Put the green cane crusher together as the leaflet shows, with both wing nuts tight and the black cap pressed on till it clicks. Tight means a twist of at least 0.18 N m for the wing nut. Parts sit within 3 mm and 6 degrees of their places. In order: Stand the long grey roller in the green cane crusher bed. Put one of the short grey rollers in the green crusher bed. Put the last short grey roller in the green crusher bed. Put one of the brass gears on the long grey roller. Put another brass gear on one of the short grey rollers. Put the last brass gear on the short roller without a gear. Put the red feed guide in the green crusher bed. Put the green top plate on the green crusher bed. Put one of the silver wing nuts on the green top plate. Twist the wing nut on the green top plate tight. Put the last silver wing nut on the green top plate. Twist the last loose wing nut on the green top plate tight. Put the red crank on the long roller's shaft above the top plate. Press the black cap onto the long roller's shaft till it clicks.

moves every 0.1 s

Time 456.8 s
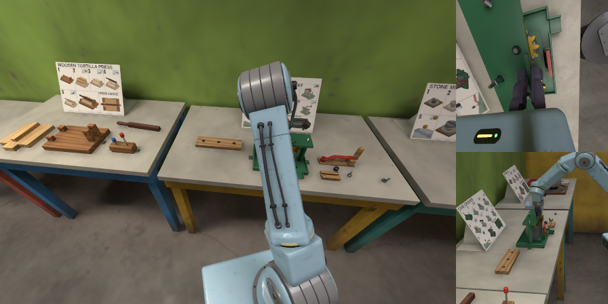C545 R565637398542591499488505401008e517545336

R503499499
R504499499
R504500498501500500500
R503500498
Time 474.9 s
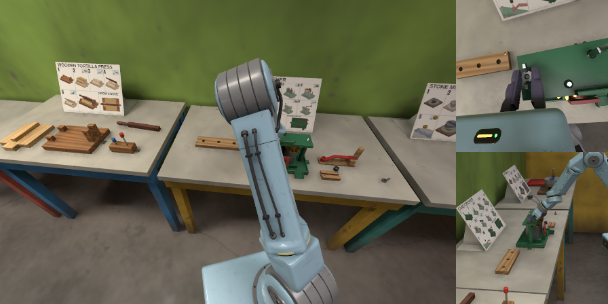C545 R541634413509567574599500487017e507541327

R499502499
hold
R498503500
hold
R498502501
hold
R499502502
R499503503
hold
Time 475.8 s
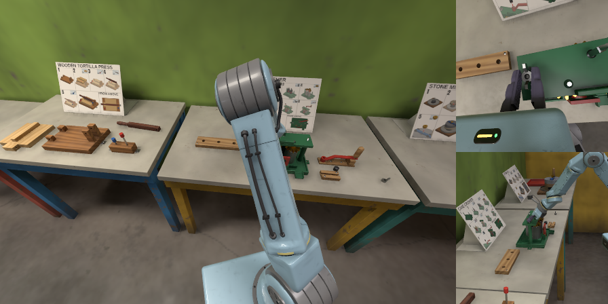C545 R541634413510567574599500487017e507541327

R500502503
R501503503
hold
R502502503
R501502502500500500500
R501503500
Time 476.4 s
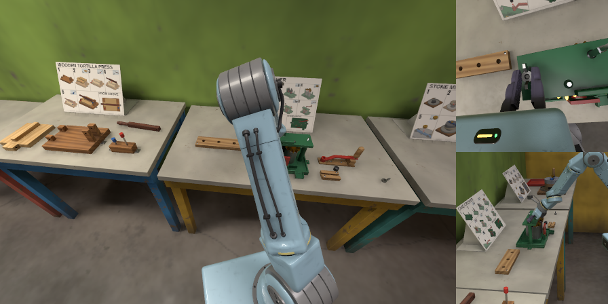C545 R541634413509567574599500488017e508541327

R501503499500499500500
R500502499
R500502498
R499503499
hold
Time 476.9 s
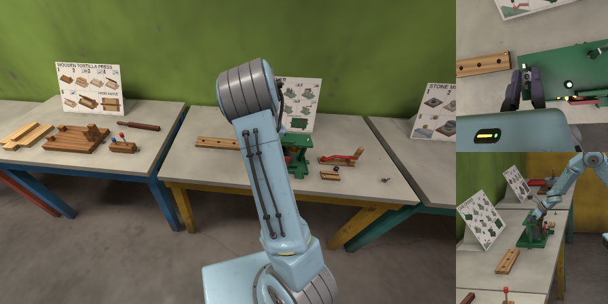C545 R541634413508567574599500489017e508541327

R499502499
hold
R499502498
R498502497
R498503496
R497502496
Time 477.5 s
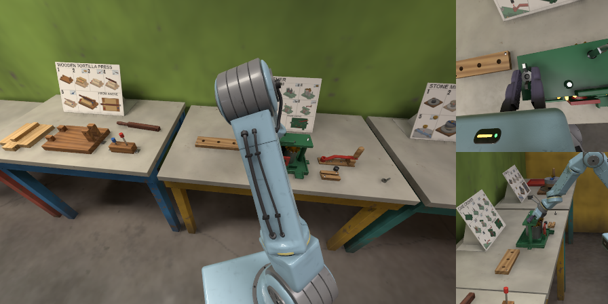C545 R540634413509566574599500488017e507541327

R500500500500500500500
hold
hold
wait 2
R499500499500500500515
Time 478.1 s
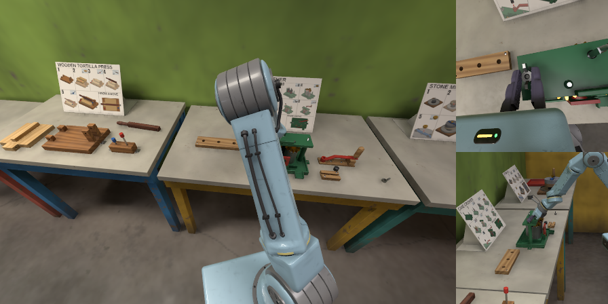C545 R541634413509566574599500488017e507541327

R500500499500500500513
hold
R499500500
hold
hold
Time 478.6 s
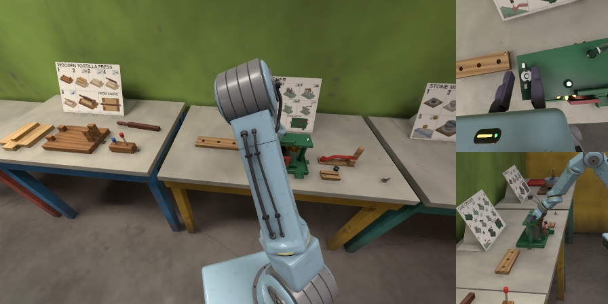C545 R541634412509566574599500488030e507541327

R502500500
R505500499499500500508
R503499492494500501500
R498498486489500502512
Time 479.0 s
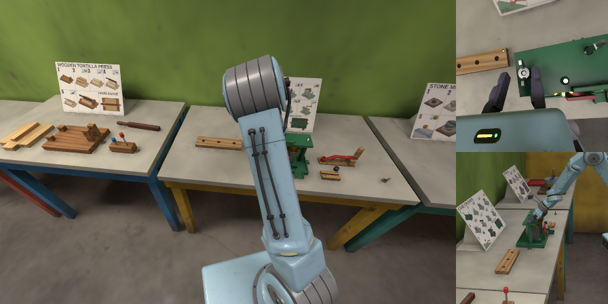C545 R542634410508571570599500488040e510539326

R495497488490500501500
R493498493492500501500
R492502495493500501500
R494499496494500501500
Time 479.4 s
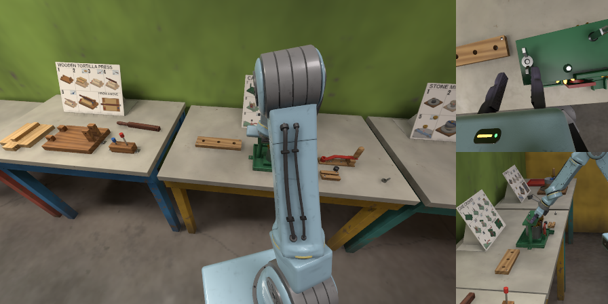C545 R539634407507579561599500488043e522534322

R493500498494500500500
R494500500495500500500
R493500500495499501500
R492499501496499501500
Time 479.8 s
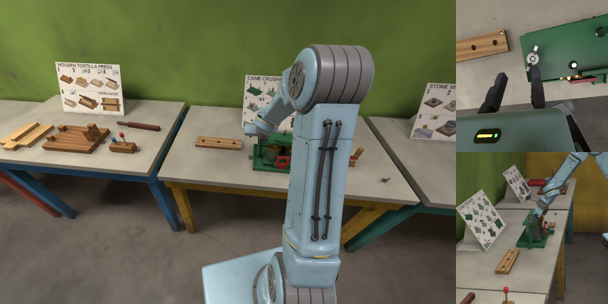C545 R536634407507584555599500488043e537533322

R493500501496500501500
R491501502494500501500
R491501506491499501500e527510512
R492501511490499502500e528514516
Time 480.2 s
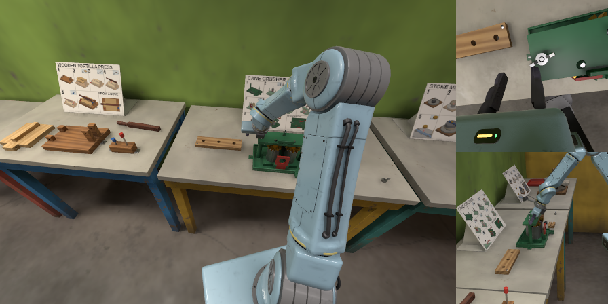C545 R533634409506589545599500488043e546535325

R495501515493500502500e517514516
R499501518e508511514
R504501519
R509502516
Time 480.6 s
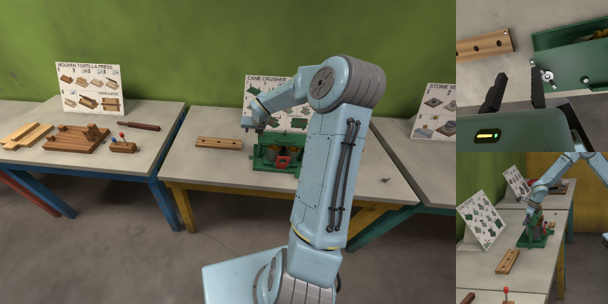C545 R534634416505591541599500488043e552540331

R514501509
R517500501
R517499495
R514499489
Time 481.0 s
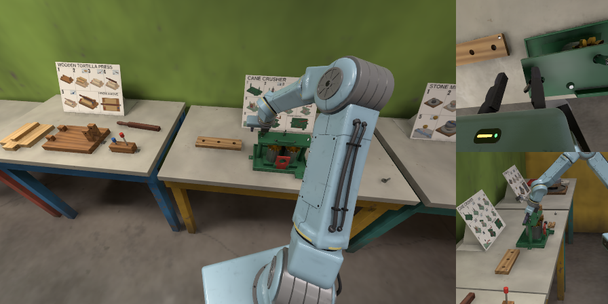C545 R540634416505591542599500488043e556541331

R508500484
R502500481
R498501481
R493501484
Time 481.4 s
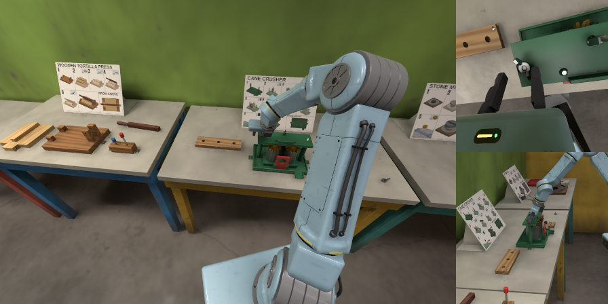C545 R540634408505591542599500488043e555537326

R486501492
R483500499
R483500505
R485501511
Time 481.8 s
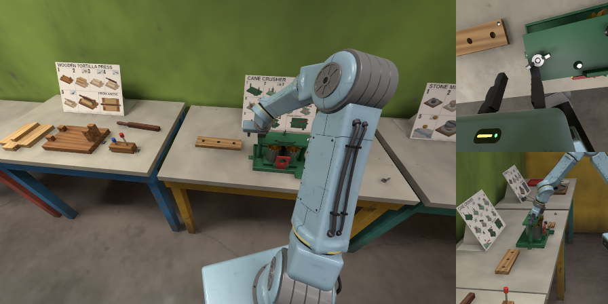C545 R534634409505591542599500488043e551537326

R491501517
R499500519
R504500519
R508500515
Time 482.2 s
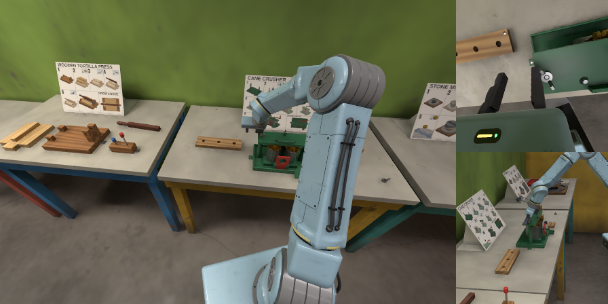C545 R534634416505591541599500488043e552541331

R513501508
R517501502
R518501496
R515501490
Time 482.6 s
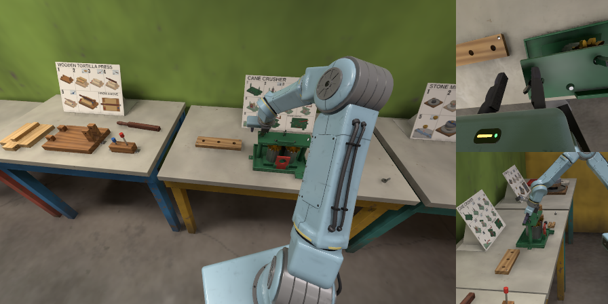C545 R540635416505591542599500488043e556541331

R508501483
R501500482
R500501488
hold
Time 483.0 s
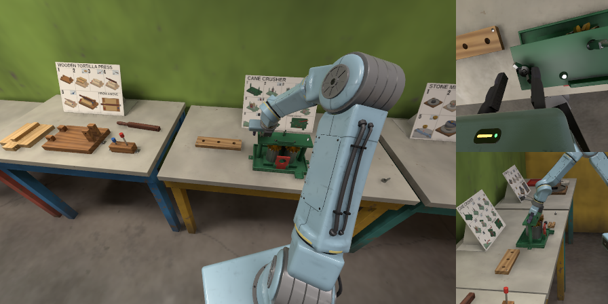C545 R541635411505591542599500488043e556538327

hold
hold
R496500493
R493500488
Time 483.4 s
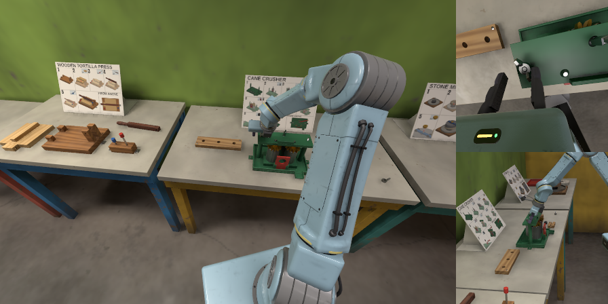C545 R540635409505591542599500488043e555538326

R487500491
R484500499
R482500506
R484500511
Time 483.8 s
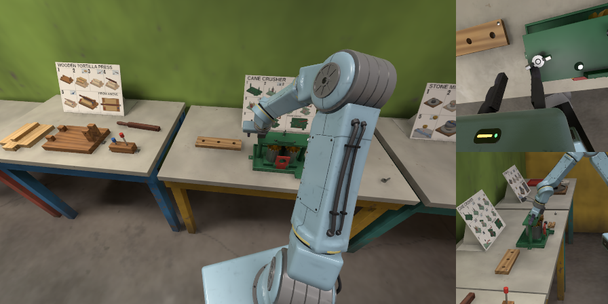C545 R534635409505591542599500488043e551537327

R491500515
R498500517
R504501518
R508501516
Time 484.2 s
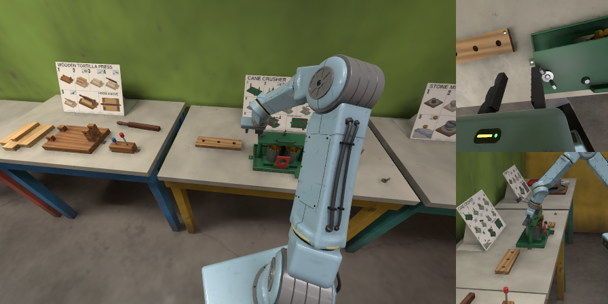C545 R534635416505591541599500488043e552541331

R513501509
R516500502
R517500495
R516500489
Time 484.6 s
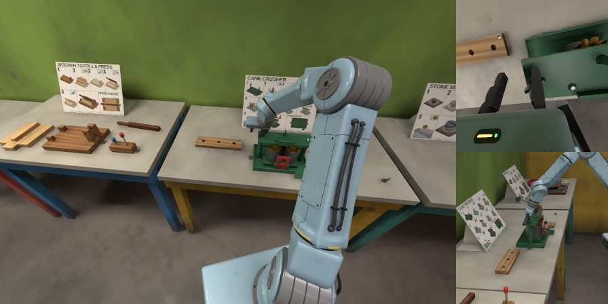C545 R540635416505591542599501488043e555541331

R510501483
R502501480
R498502480
R493500483
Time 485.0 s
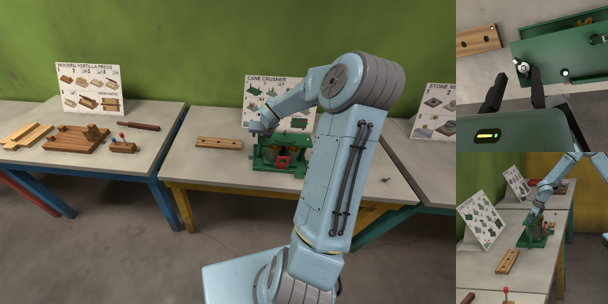C545 R540635408505591542599500488043e555538326

R487500491
R484500499
R483500506
R485500511
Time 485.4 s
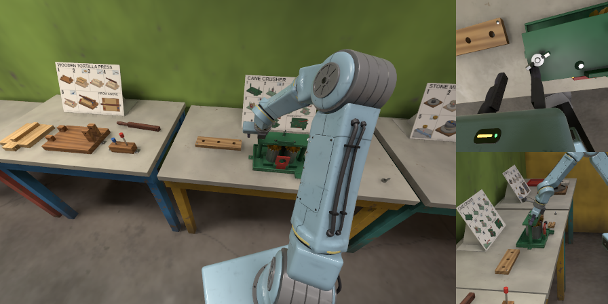C545 R534635408505591542599500488043e551537326

R492500516
R499500519
R504501519
R509501517
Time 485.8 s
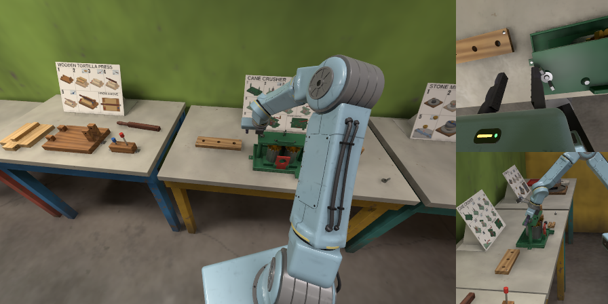C545 R534636416505591541599500488043e552541331

R514500509
R517499502
R517499495
R515500490
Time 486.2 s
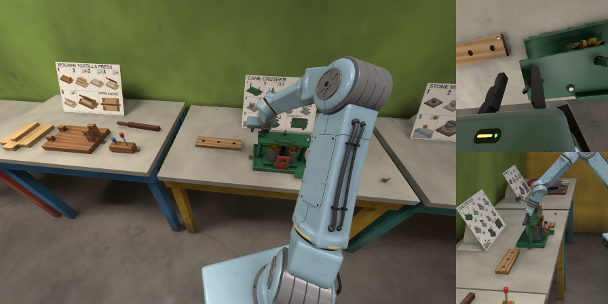C545 R541635416505591542599500488043e556542331

R509501484
R502500481
R495499481
R490497484
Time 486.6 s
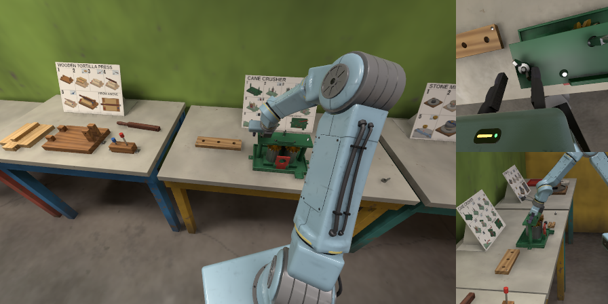C545 R540635409505591542599500488043e555538326

R491498491
hold
hold
R499500500
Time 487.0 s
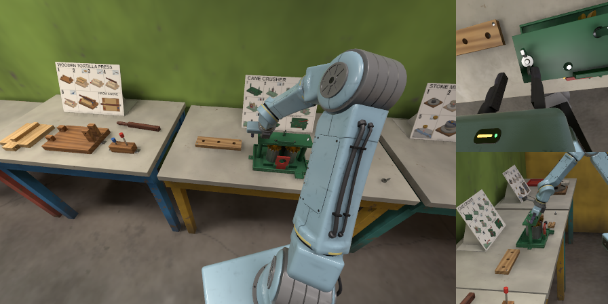C545 R539635407505591542599500488043e554537325

R497500501
R495500502
R494500502
R493500503
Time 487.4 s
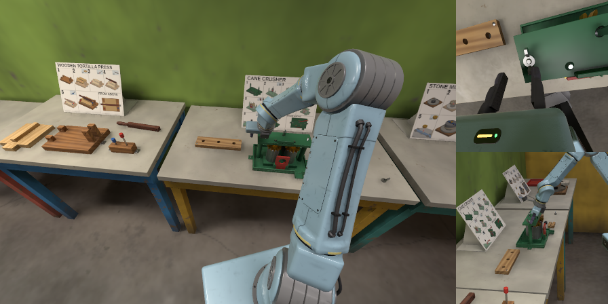C545 R538635407505591541599500487043e553537326

R491500504
R489500505
R487500505
R486500506
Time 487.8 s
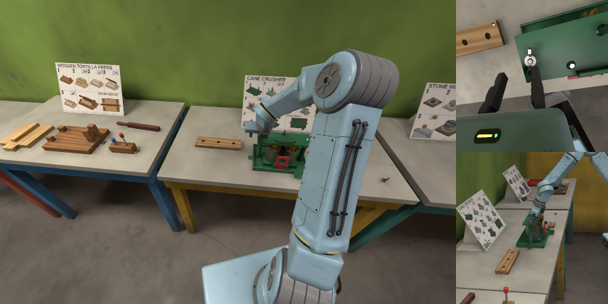C545 R537635408507591540599499486043e551537326

R499500501501498501500
R500500501501498501500
hold
hold
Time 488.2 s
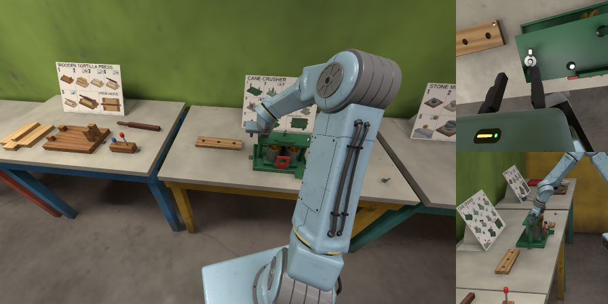C545 R538635408506591541599499487043e552537326

hold
hold
R499499499501499501500
R499498497
R499498495
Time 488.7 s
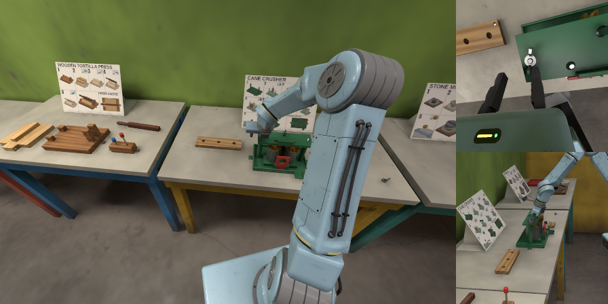C545 R538634407505591542599500488043e552536325

R499498495
hold
R500500499
hold
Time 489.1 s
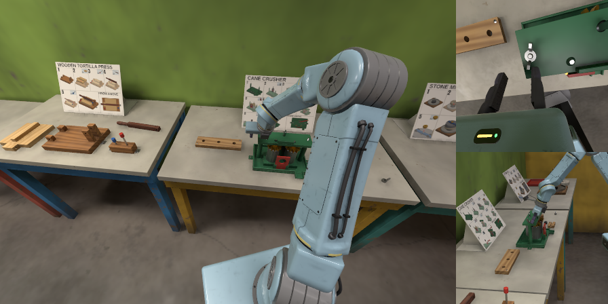C545 R537634406505591542599500488043e552536324

hold
hold
hold
R501500500
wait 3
R499500500
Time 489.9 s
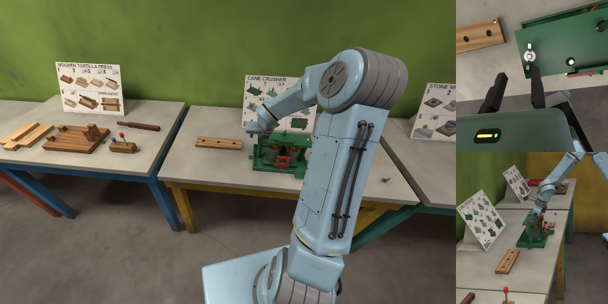C545 R538634406505591542599500488043e552536324

R498500501
R496500503
R495500503
R493500504500499500500
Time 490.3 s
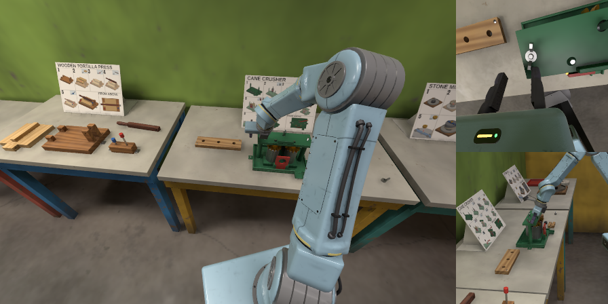C545 R537634406506591541599500487043e552536324

R491500505
R490500506
R499501501500500500500
R500500501501499501500
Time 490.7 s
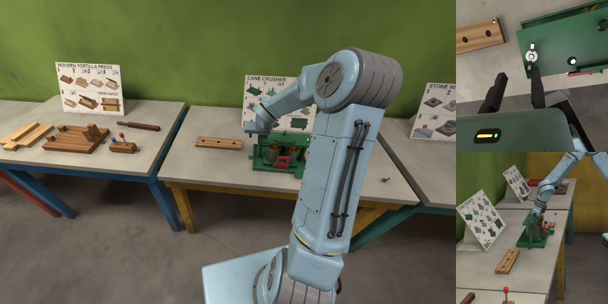C545 R537634406507591541599499486043e551536324

hold
hold
hold
hold
R499499501
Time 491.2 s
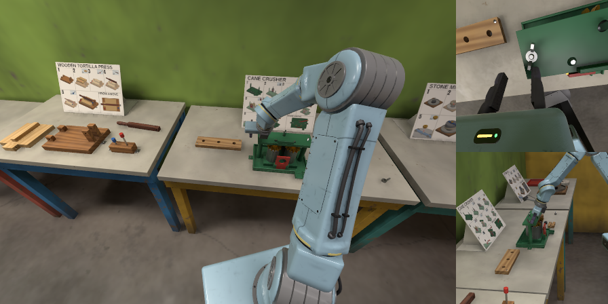C545 R537634406505591541599500487043e552536324

R500491501501499500500
R504482500501499500503
R518481494501502500500
R534488489501505499494
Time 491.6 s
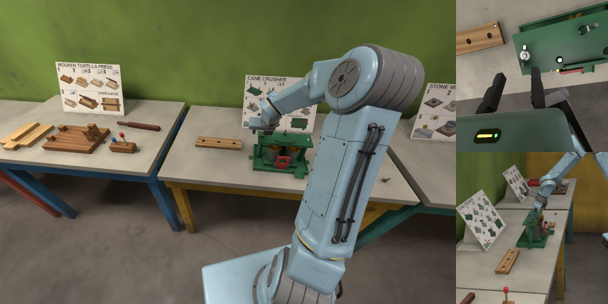C545 R543628404507590542599500486046e554533320

R545494488502506499500
R551498488502507498490
R554500487502508498500
R552501488502509498500
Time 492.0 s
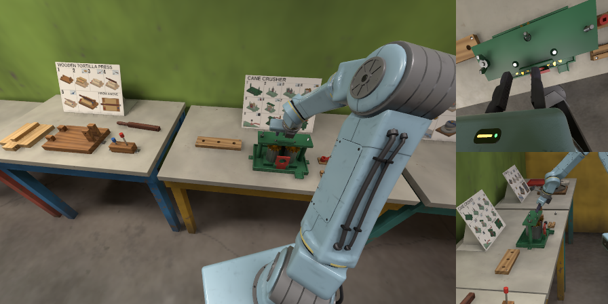C545 R565627399514589544597498475034e559531313

R554500488503512497500
R554498488504514496500
R554498486504517496500
R556500486505519496503
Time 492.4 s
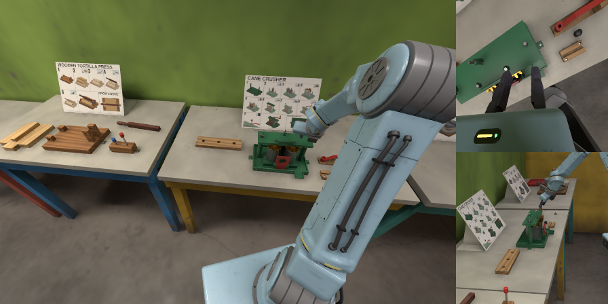C545 R589626393529585544588495452034e560530310

R554500488506520495500
R553499490506521494496
R555498488505522494500
R556498486505522495500
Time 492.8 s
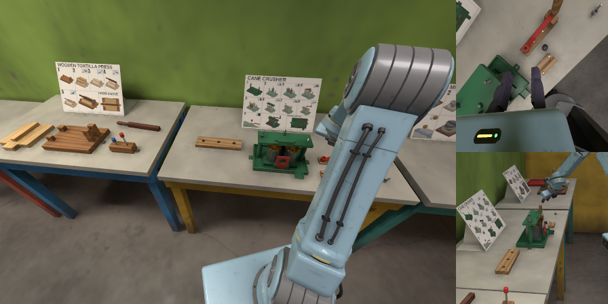C545 R613626387548579538568494427032e557531314

R556498485506522495500
R555501486506521494500
R552509489505518494500
R548516491504515496500
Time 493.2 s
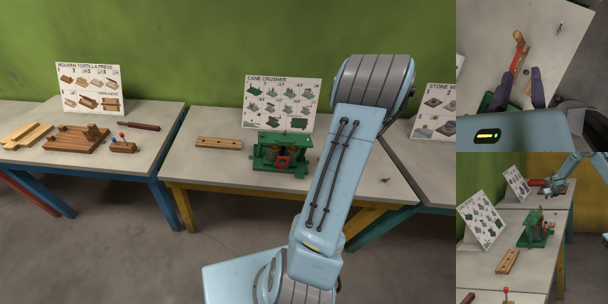C545 R636628381564572528543496410032e558537324

R542521493503511497500
R535523493502508498500e509525528
R530525494501505498500e520521517
R529524493501504498500e530517506
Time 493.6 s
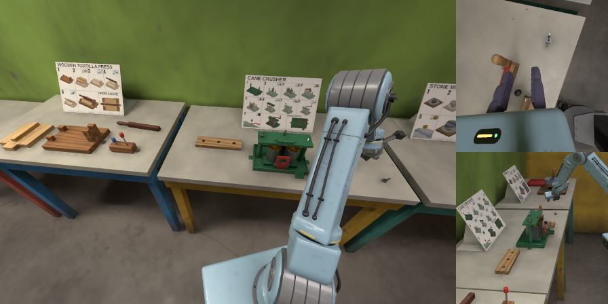C545 R652639377569569522533497406032e563547335

R528525493501504499500e535516501
R529526493501504499500e537517499
R533532491501504499500e540522500
R535535490502504499500e540527500
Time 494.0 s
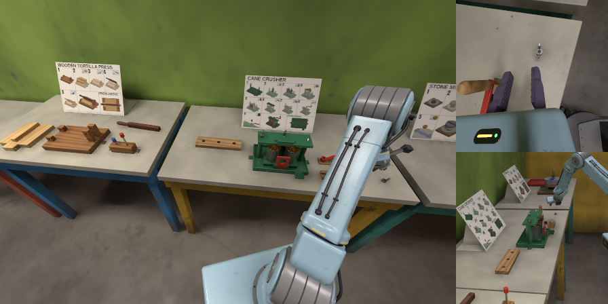C545 R665652373571568518526498404032e579556335

R533532491502504499500e535527500
R527525493501504499500e527524500
R518518496501502499500e518517500
R509510498501501499500e510510500
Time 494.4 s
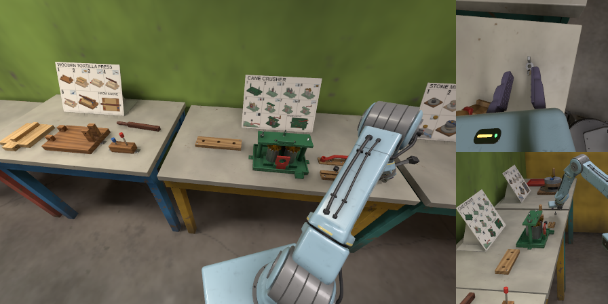C545 R676662370573567516522500402032e591566335

R504504499e504504500
Re501501500
hold
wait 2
R503508501
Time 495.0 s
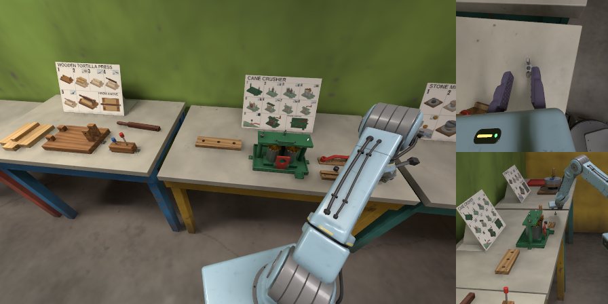C545 R676662370573566516521500402032e592567335

R507516501499501500500
R509520501499502500500
R508519502500501500495
R507515503
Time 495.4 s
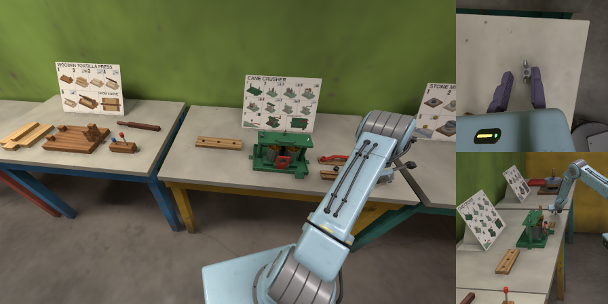C545 R680670371573567514520499402032e596574338

R505510505
R501505504
hold
hold
